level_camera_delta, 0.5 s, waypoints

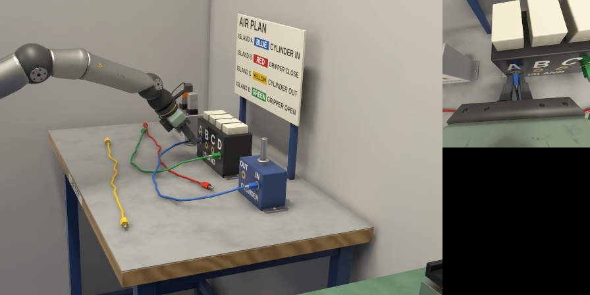R -70 557 1781, 56 78 28, 40 5 -92, 14. Camera 626, 1 31 95, 100 -3 0

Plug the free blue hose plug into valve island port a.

R515500506500499499486
